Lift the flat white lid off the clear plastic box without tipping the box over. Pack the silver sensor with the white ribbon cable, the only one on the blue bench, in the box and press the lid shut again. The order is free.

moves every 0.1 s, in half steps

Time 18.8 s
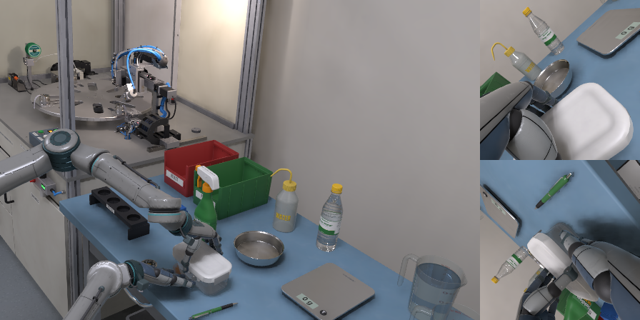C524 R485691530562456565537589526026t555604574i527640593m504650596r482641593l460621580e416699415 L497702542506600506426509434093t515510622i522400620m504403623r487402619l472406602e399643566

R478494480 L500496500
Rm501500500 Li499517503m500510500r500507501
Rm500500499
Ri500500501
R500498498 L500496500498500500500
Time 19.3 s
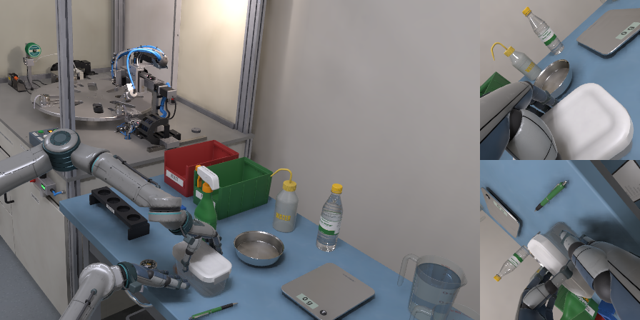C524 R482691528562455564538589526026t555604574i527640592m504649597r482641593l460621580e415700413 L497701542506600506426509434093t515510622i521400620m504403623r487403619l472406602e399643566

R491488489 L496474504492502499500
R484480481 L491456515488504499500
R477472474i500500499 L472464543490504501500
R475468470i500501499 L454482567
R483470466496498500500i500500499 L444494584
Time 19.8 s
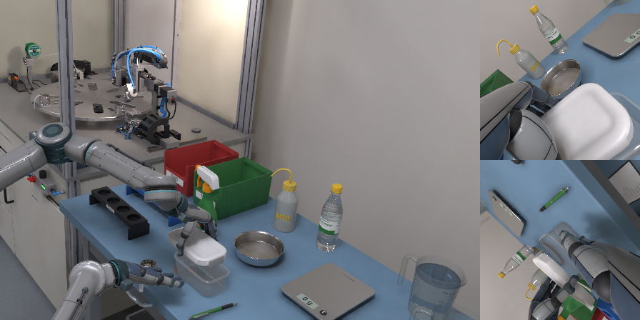C524 R477685522562455564538589527026t555604574i527640592m504649597r482641593l460621580e416697406 L491694551506600499424504435093t515510622i521400620m504403623r487403619l472406602e390641575

R493472465492498501500e504472461 L440498586
R504474463486498501500e506462463 L440500586
R512476463480496500500e508450463 L442502584t498471501i500517503m500511500
R516478462476494500500e508444463 L445508580
R520480462476496500500i500500501 L452518569
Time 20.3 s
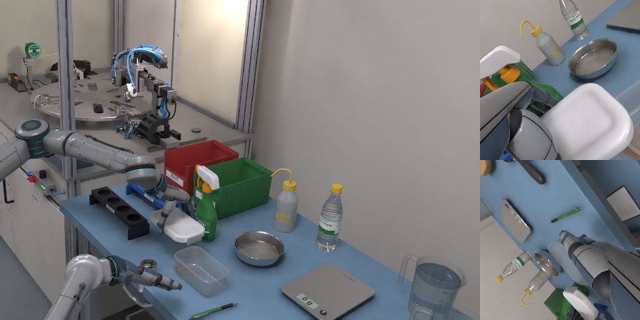C524 R478678512560466573536592514026t555604574i527640592m504649597r482641593l460621580e418685395 L475695574507600499424504435093t515510622i521400620m504403623r487403619l472406602e370647589

R521480464476496500500 L472540539
R522480462476496502500 L489562513
R524480457476496502500 L498576502
R522480462476494502500 L502572500
R517482468480496500500 L500554500t498472501m501511500
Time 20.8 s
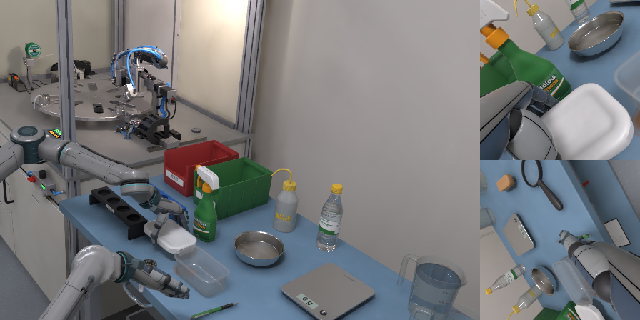C524 R484674502557484581535594495026t555604574i527640593m504650597r482641593l460621580e417671388 L471710579506600499424504435093t515510622i521400620m504403623r487403619l472406602e366653592

R514486475484498500500 L498532500t498479502i500512503m501508501r500505501
R507492485490498501500 L500516500t499493501i500504501m500503500r500502500
L500506500t500501499i500499499m500499500r500499500l500499499
R502500500 L500502500t500503499i500494498m500497500r500497500l500496498
Lt500504497i500496498m500495500r500495500l500494497
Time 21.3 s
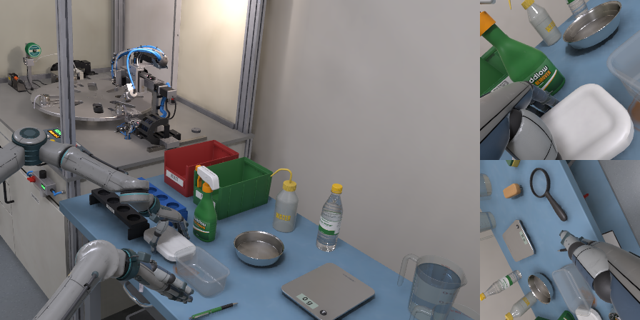C524 R486672498556490583535593488026t555604574i527640593m504650597r482641593l460621580e417667386 L471715579506600499424504435093t515513621i522398619m504402623r487401619l472405601e367654592

Lt501508495i500490494m500485495r500485496l500490495
Lt498506496i500494496l500491495
Lt500502499r500491496l500492495
hold
L500496500i500499500l500497498
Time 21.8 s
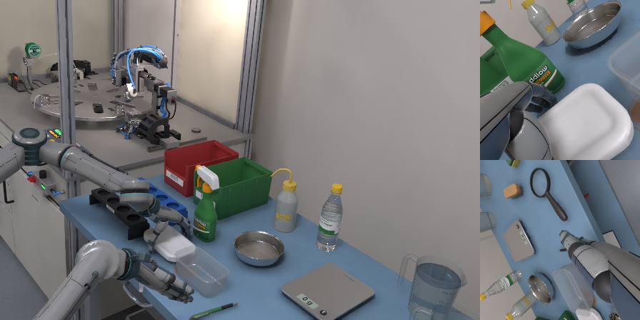C524 R486672498556490583535593488026t555604574i527640593m504650597r482641593l460621580e417667387 L471715579506600499424504435093t515518617i522390615m504387618r487387615l472393595e367654592

L500474500
L500450498
L497436490502500500500
L496434476504500502500t500495503i500506504m500506504r500504503l500509506e506484495
L489452451515498507500t500487504i499512506m500512505r500510505l500514508e521474488
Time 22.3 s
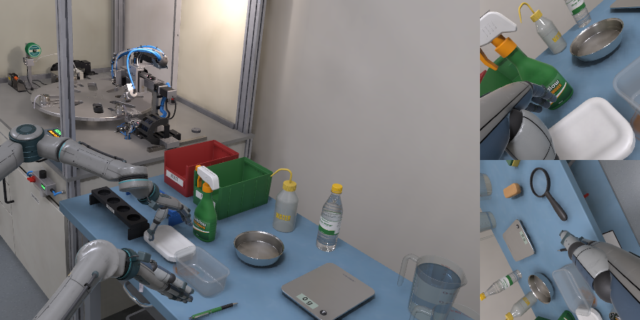C524 R486672498556490583535593488026t555604574i527640593m504650597r482641593l460621580e417667387 L471702577506600500424505435093t515517618i522389615m504388619r487387615l472393595e366651591

L485474427523498514500t500488504i499513506m500513504r500511504e542460476
L483486409528498515500i500512504m500512502r500512502l500507504
L481494405528496515500i500510503m500512500r500513501l500501501
L479496404528496515500t500499500i500511502m500511500r500512500
L479496408528496515500t500496500i500505501m500509500r500505500l500503501
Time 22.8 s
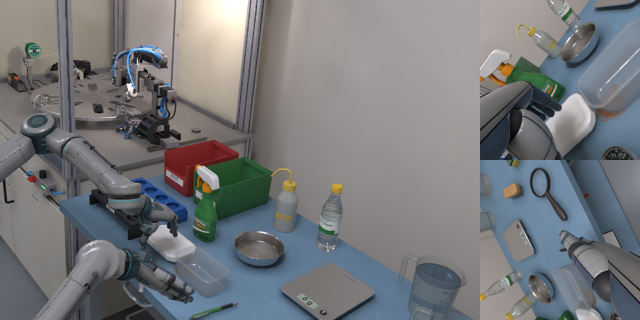C524 R486672498556490583535593488026t555604574i527640593m504650597r482641593l460621580e417667387 L465698555493597524425511435082t515505622i521408622m504407623r487407620l472405602e381638580

L482496417523498514500t500489500i500504501r500504500
L486498437517498510500t500489500r500503500
L491500465511500505500t500497500i500503500l500504502
Lt500492500i500508500m500504499
Lt500498500i500499500m500500499l500496498
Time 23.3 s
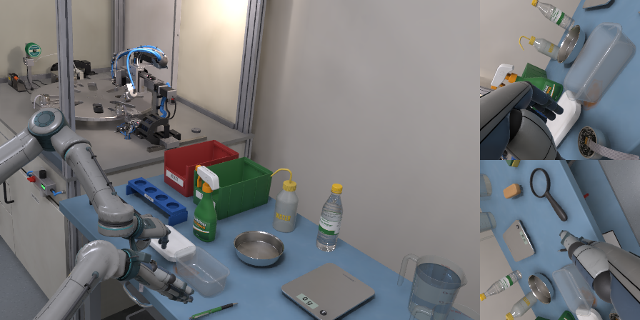C524 R486672498556490583535593488026t555604574i527640593m504650597r482641593l460621580e417667387 L461697541486592538425515436066t515495622i521415623m504413623r487411620l472410604e391629567

Lt501488499i500505500m500503499l500501500
L500504500t500500499i500496500m500498501
L500532504498502502500m500499501e505520510
L499558510498506502500l500502501e510534515
L499558512l501502501e507530513
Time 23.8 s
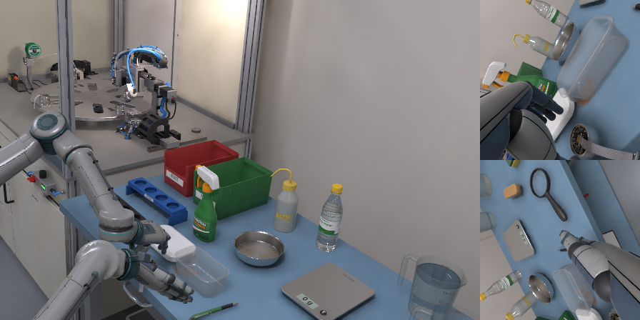C524 R486672498556490583535593488026t555604574i527640593m504650597r482641593l460621580e417667386 L461704542486592537424514437063t515491622i521413623m504413623r487412620l472411604e392633569

L497544508500502500500e507522507
L497532506l500499500
L498524504t500496501i500505500m500506500r500506500l500504501
L498516504t500490501i500511500m500512500r500512500l500511503
Lm500512500r500512500l500510502
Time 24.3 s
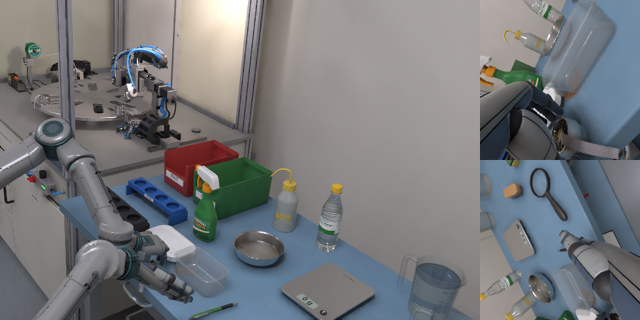C524 R486672498556490583535593488026t555604574i527640593m504650597r482641593l460621580e417667387 L461712544486592537423514438056t515488622i521417623m504418623r487417620l473416606e393637570

L500502500t500492500i500509500m500512500r500512500l500509502
Lt500504500i500506500m500506500r500505500l500505501
Lt500508499i500506500m500501499r500505500l500505501
L500502500t500498499i500503500m500503499r500505500l500506500
Lt501483497i500509499m501506498r500502500l500502500
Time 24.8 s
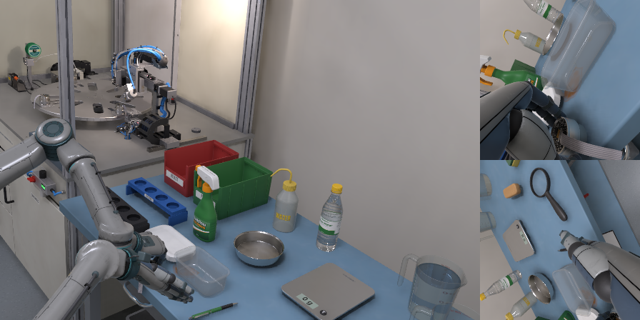C524 R486672498556490583535593488026t555604574i527640593m504650597r482641593l460621580e417667387 L461713544486592537423514438046t515488622i521427623m504427623r487429620l473428608e393638570

Lt502470493i500514497m501509498r500503500l500503500
Lt503470492i499516496m501510497
Lt503470491i499520496m500513497r500504500l500504500e499480488
Lt502477494i499518497r500505500l500504500e499456472
Lt502480495i499516497m500512497e500446460
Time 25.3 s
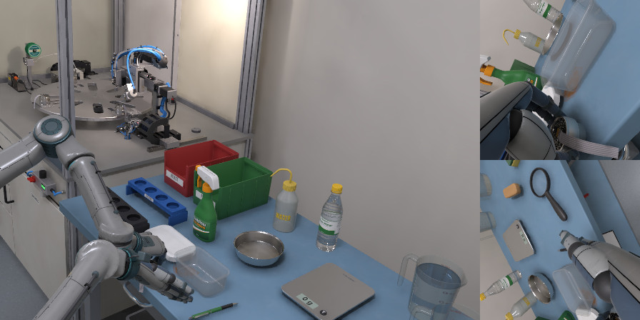C524 R486672498556490583535593488026t555604574i527640593m504650597r482641593l460621580e417667387 L461713544486592537423514438039t515482622i521428623m504428623r487434620l473432608e393633568

L500500498l500502500e499442452
L500500498t502480495i499514497m501510497e499444446
Lt502480495e496446442
Le496450436
Lt502479495e495452430
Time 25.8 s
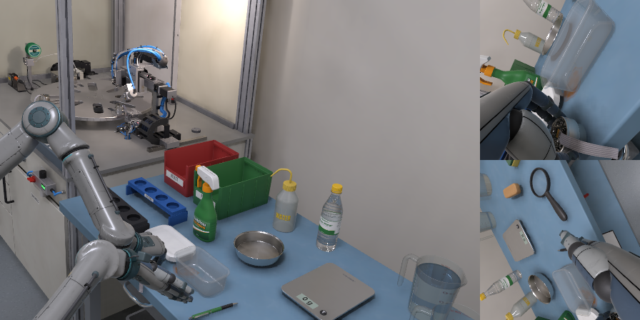C524 R486672498556490583535593488026t555604574i527640593m504650597r482641593l460621580e417667387 L461713544486592537423514437040t515484622i521429623m504429623r487436620l473434608e392618552

L500500498500502500500t502478494i500514497e495458426
Le494462420
Le494468416
Lt502478495e492476412
Le492484412
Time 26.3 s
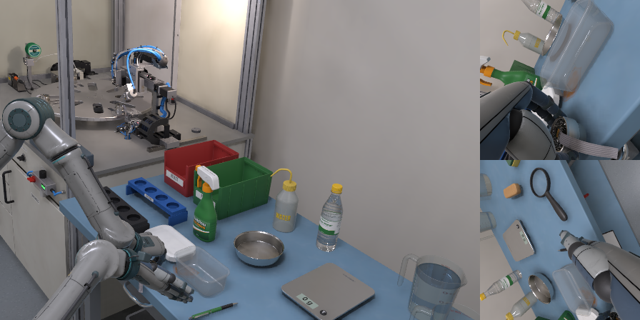C524 R486672498556490583535593488026t555604574i527640593m504650597r482641593l460621580e417667387 L460713544486592537423514438039t515483622i521428623m504429623r487436620l473434608e391609530

Le491490410
Le491498408
L500486500500504500500e482494439
L500464500500512500500e469480487
L502450500500522500500t502476494i499515497m500510497
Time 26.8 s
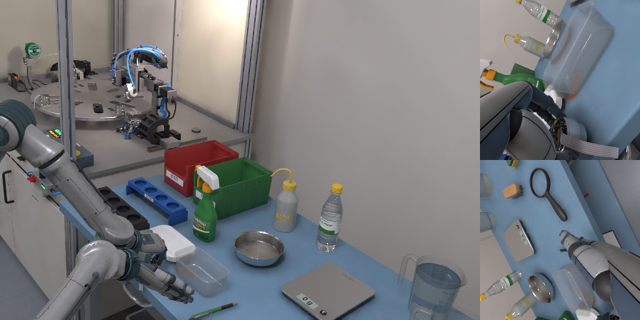C524 R486672498556490583535593488026t555604574i527640593m504650597r482641593l460621580e417667387 L461710544488592538420514441040t516484622i521429623m504429623r487436620l473434608e386606514

L506450499500530500500t501478494i499514497
L510456499500534500500t502474493i499516497m500511497
L512464497500536500500t502471491i499518496m501511496
L512466497500536500500t502468490i499519496m501512496
L510466499500536500500t502469491
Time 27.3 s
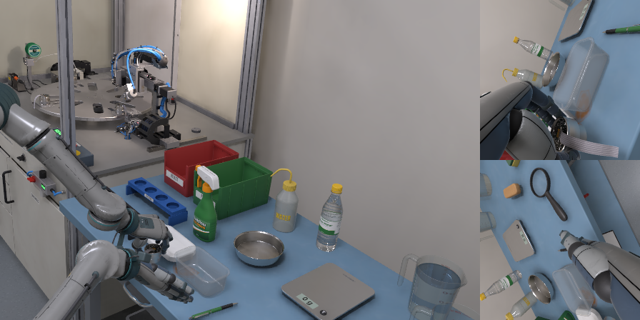C524 R486672498556490583535593488026t555604574i527640593m504650597r482641593l460621580e417667386 L464698544500592540406514469039t516483622i521429623m504430623r487436620l473434608e376599521

L512466499500536500500t502470491
L514470499500536500500t502472492i499518496
L518472498500536500500t501475493i499516497m501510497
L520476500500536500500t501477494i500515497e485496534
L522482500500536500500t500478495i500514497m501509497e491500533
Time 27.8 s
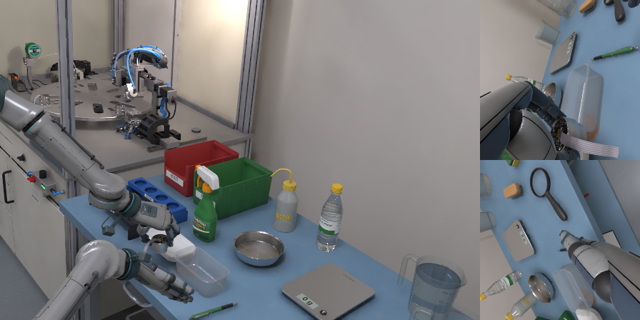C524 R486672498556490583535593488026t555604574i527640593m504650597r482641593l460621580e417667386 L469690543513592538401513503039t516484622i521429623m504430623r487436620l473434608e370597530

L524486498500536500500t500480495i500513497e497504536
L526490499498536498500t500481496i499512498e506506524
L528496499498538500500e517506488
L532498499500538500500t501475494i499514497m500510497e529508467
L532498497500536500500t502474493i499515497
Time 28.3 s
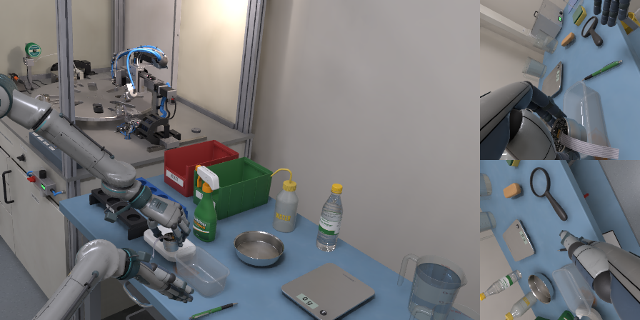C524 R486672499556490583535593488026t555604574i527640593m504650597r482641593l460621580e417667387 L476689543526592531408513537040t515484622i521429623m504430623r487436620l473434608e373598531

L534496497500536498500
L532498499500536500500i499514497
L532500501498536500500
L532500499498536500500
L532500499500536500500t501476494
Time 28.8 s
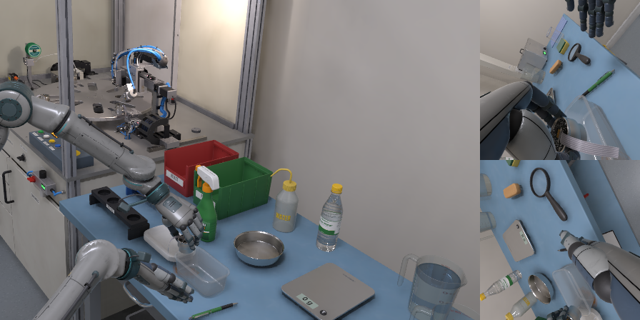C524 R486672498556490583535593488026t555604574i527640593m504650597r482641593l460621580e417667387 L486688542535592519426514566039t516484622i521429623m504430623r487436620l473434608e382603537

L532500499500536500500
L532498499500536500500
L534498501500536500500
L530500501500532500500
L526500499500528500500
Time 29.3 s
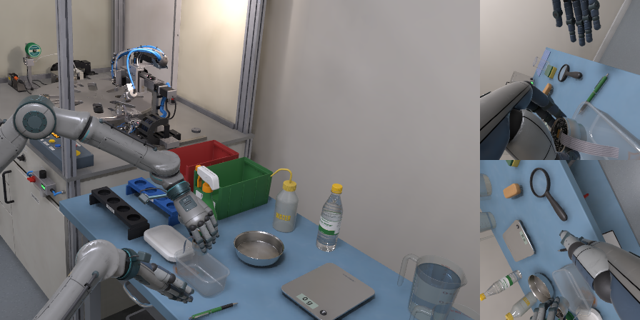C524 R486672498556490583535593488026t555604574i527640593m504650597r482641593l460621580e417667387 L495688541539592507453513587039t516484622i521429623m504430623r487436620l473434608e392613544

L518498498500518498500
hold
hold
L498498498498500500500
hold
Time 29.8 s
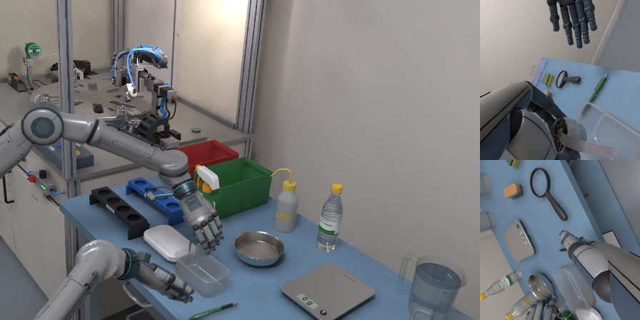C524 R486672498556490583535593488026t555604574i527640593m504650597r482641593l460621580e417667387 L498688541540592503460514591039t516484622i521429623m504430623r487436620l473434608e394617546

L500500500500500500500
L502512500
L504534498500498500500
L504556498t500475493
L502564500500498498500
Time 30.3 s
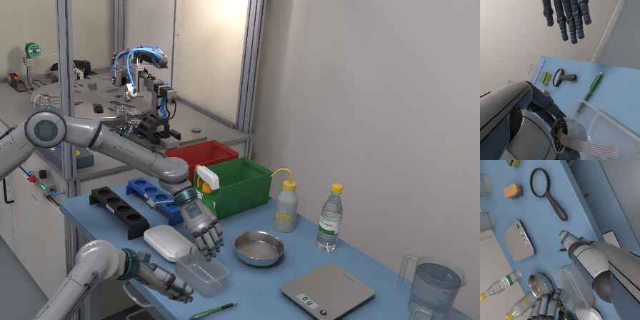C524 R486672498556490583535593488026t555604574i527640593m504650597r482641593l460621580e417667387 L498695540540592504459514590039t516484622i521429623m504430623r487436620l473434608e397619547

L500566500e519524508
L500566500
L500554500500500500500
L498540500
L500522500t502477494m501511496
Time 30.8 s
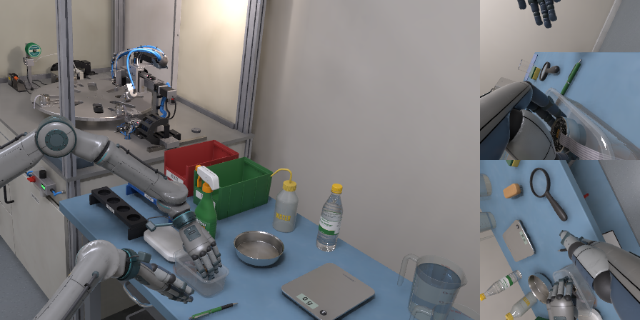C524 R486672498556490583535593488026t555604574i527640593m504650597r482641593l460621580e417667387 L499711541540592504459514590039t514484622i521429623m504429624r487436620l473434608e401626549

hold
hold
L500504500
hold
L500500500
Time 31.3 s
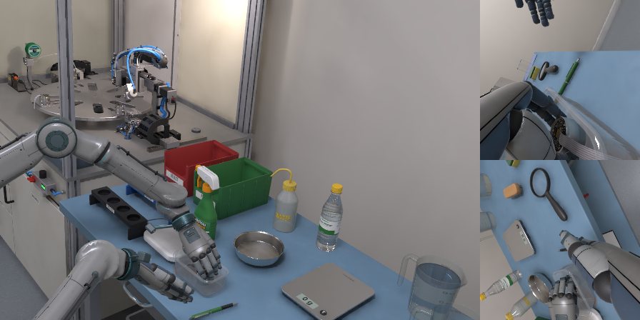C524 R486672498556490583535593488026t555604574i527640593m504650597r482641593l460621580e417667387 L498712540540591504459514590039t514483622i521429623m504429623r487436620l473434608e401626550

Lt503476494
hold
hold
L500500500
hold
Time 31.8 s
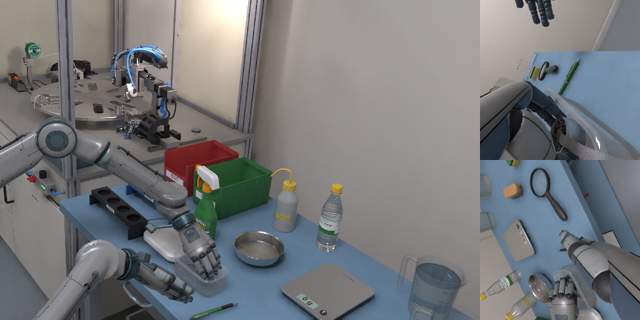C524 R486672498556490583535593488026t555604574i527640593m504650597r482641593l460621580e417667386 L498712540540592504459514590039t514484622i521429623m504429623r487436620l473434608e401626549

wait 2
Lt503482496i499511498m500509497
Lt501494499i500504499m500503499
Lt500501500i500499500m500499500r500499500l500499500
Lt500503500i500497500m500497500r500496500l500496500
Lt500505500i500495500m500495500r500494500l500494500
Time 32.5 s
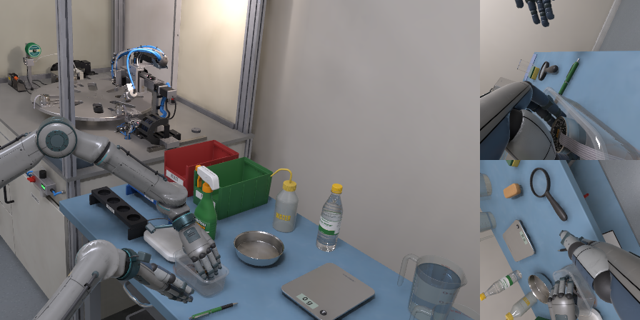C524 R486672498556490583535593488026t555604574i527640593m504650597r482641593l460621580e417667387 L498712540540592504459514590043t514485622i521427623m504427624r487435620l473433608e401626549

Lt500507500i500489500m501490500r500485500l500485499
Lt500503500i500492500l500486498
Lt500499500m500494499r500489500l500489498
L500496500t501496500r500494500
L500478500i500501500
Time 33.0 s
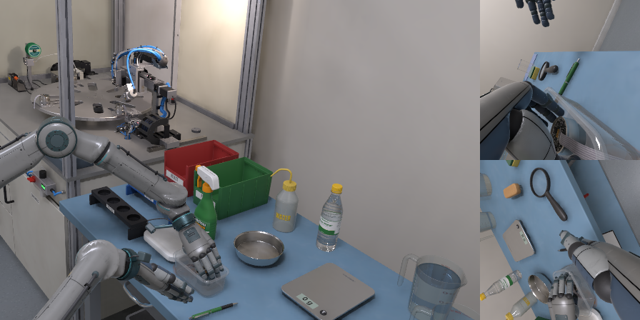C524 R486672498556490583535593488026t555604574i527640593m504650597r482641593l460621580e417667387 L498711540540592504459514590056t514489622i521417623m504418623r487419620l473417606e401626550

L500454500
L498432500m500501500
L498424502
L498450502
L500484500e493496511
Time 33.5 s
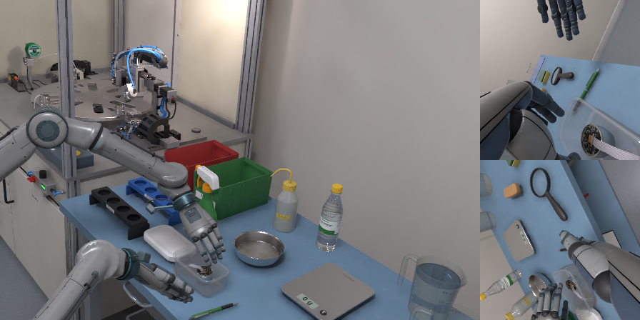C524 R486672498555490583535593488026t555604574i527640593m504650597r482641593l460621580e417667387 L498696541540591504459514590054t515487622i521418623m504418623r487417620l473416606e396620548

L502498500500498500500t500505500i500495500m500495500r500495500l500495499e492504521
L493492509496488500500t500517500i500484498m500483500r500483500l500489496e480492520
L481484516492478499500t500528497i500474493m500474498r501478498l499479490e467476515
L472486521490470497500t498526495i500476491m500475495r501480496l499477487
L470494523488466497500t499517495r500484495
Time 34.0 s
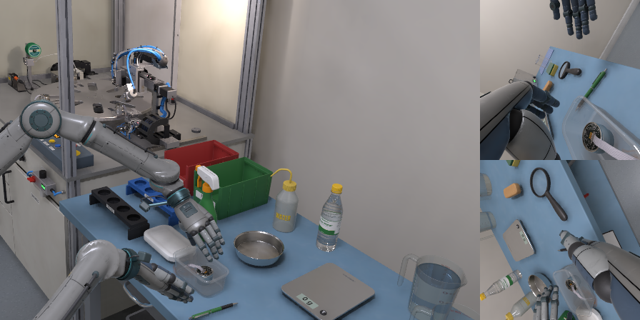C524 R486672498555490583535593488026t555604574i527640593m504650597r482641593l460621580e417667387 L495694544540591505446519582093t515512620i521395618m504394621r488397618l472397597e390616553

L470500527487464495500t499508496i500490494m500490496r500488495
L470502527487464495500i500496497
L468502527488464497500t501502499i500498499r500496498
L468502527488464497500
L468502527488464497500t501500500
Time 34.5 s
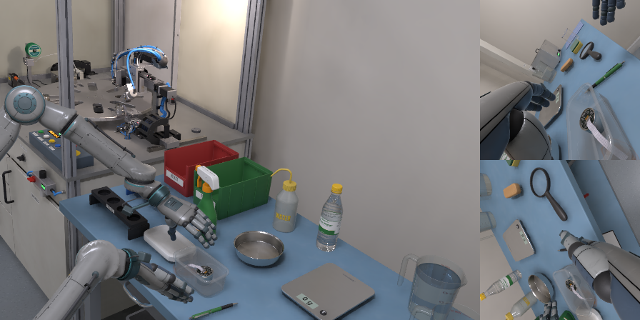C524 R486672498555490583535593488026t555604574i527640593m504650597r482641593l460621580e417667386 L486694551541591508423530556093t515520617i521386613m504385617r488385613l472389592e376613564

L470502527488464497500
L470502525490464497500
L468502527490464497500e433608599
L467502529488462497500e444594568
L470500527488464497500e457564538
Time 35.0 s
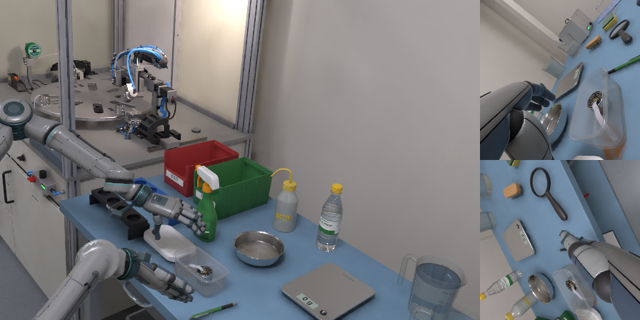C524 R486672499555490583535593488026t555604574i527640593m504650597r482641593l460621580e417667386 L477695559540591512410537523093t515520617i521386613m504385617r488384613l472389592e359635588

L470500525488464497500
L470502527488462497500e468552523
L468504527488462497500e472568523
L468504527488462497500e472578521
L468504527488464497500e481578512
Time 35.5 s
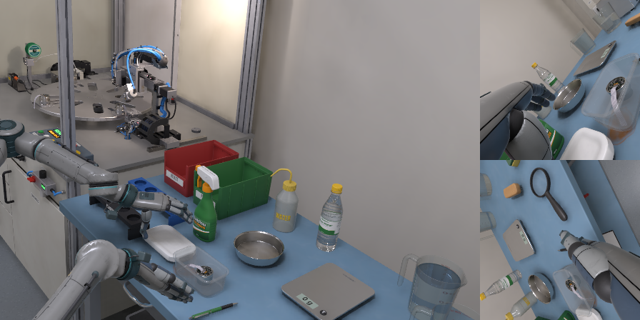C524 R486672499555490583535593488026t555604574i527640593m504650597r482641593l460621580e417667386 L469695566539591514410541486093t515520617i521386613m504385617r488384613l472389592e350653595

L470504527490464497500e483566510
L470502527490464499500
L469504529488462499500
L469502529488464497500
L468502527490464497500e494510501
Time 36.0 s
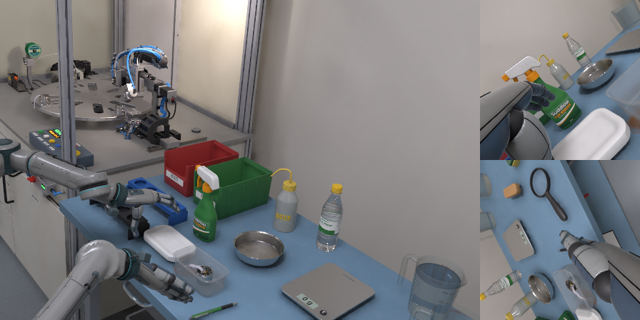C524 R486672498555490583535593488026t555604574i527640593m504650597r482641593l460621580e417667386 L460695573537592516422540452093t515520617i521386613m504385617r488384613l472389592e346667596

L472504523490468499500e498492502
L480504518492474501500
L489502511496484500500
hold
hold
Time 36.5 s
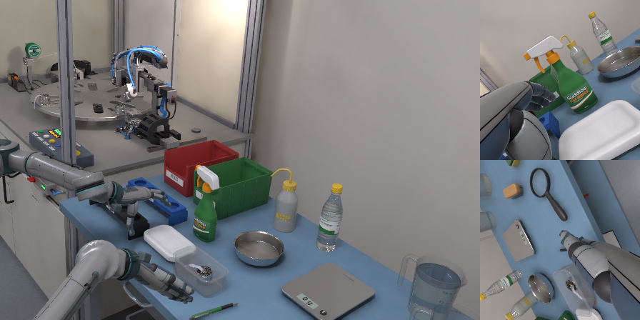C524 R486672498556490583535593488026t555604574i527640593m504650597r482641593l460621580e417667386 L456695577535592518434537435093t515520617i521386613m504385617r488384613l472389592e345667596

L522518504493502515500e528452501
L543534506487502527500e558410492
L553538505485502534500e571404483
L553536507485502532500
L551538505485502532500
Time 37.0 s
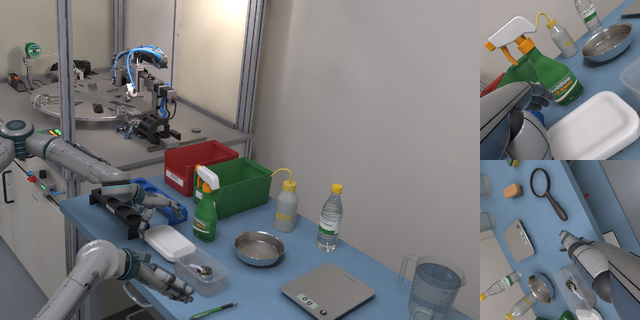C524 R486672498556490582535593488026t555604574i527640593m504650597r482641593l460621580e417667387 L465704578513599507427514433093t515520617i521386613m504385617r488384613l472389592e360648592

L543536504487502527500
L528532503491502515500
L512530501496500504500
L502526502
L498526502t500498502i500506504m500507504r500506504l500505504
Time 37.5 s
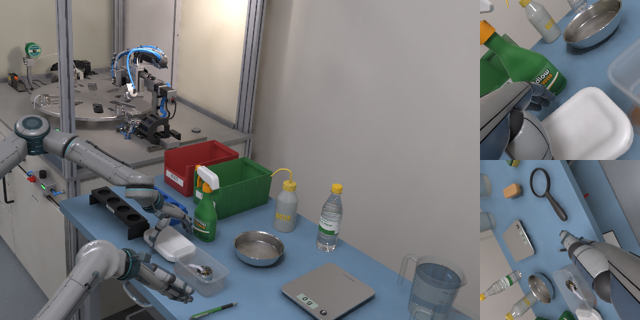C524 R486672498556490583535593488026t555604574i527640593m504650597r482641593l460621580e417667387 L471712579499600500425499433093t515520617i521386613m504385617r488384613l472389592e371644588

L500518500t500488506i500512507m500513506r500512506l500510507
L500508500i500513506m500513505r500512505l500510507
L500502500t500491503i500512504m500512502r500512503l500507505
L498502500t500498501i500501501m500505501
Lt500503497m500501500l500504502
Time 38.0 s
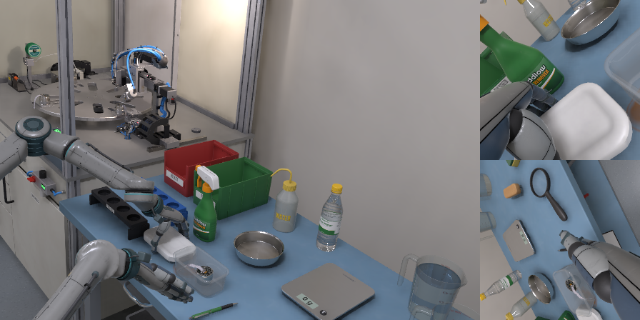C524 R486672498556490583535593488026t555604574i527640593m504650597r482641593l460621580e417667386 L471715579500600500425500433093t515511621i521399619m504400623r488400619l472400599e371644588

Lt500489501i500505502m500503501r500501500
Lt501476502i499513503m500507501r500503501
Lt501473503i499515503m500508501r500504501
L500498500t501473503i499518504m500511500l500502501
L502478500t500467502i500521504m501515500l500505503
